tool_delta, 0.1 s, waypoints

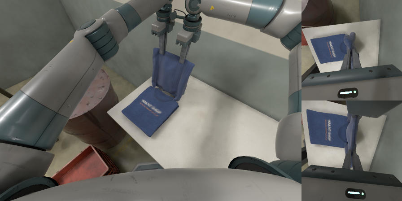R 173 380 530, 4 100 8, 65 -9 75, 7. L 69 380 616, 6 100 6, 64 -8 76, 7. Base. Head -5 55. Camera 1559, 0 82 57, 100 0 0

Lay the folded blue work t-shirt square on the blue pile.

R500480508499500500501 L501478508499499500501 B500501501 E499500
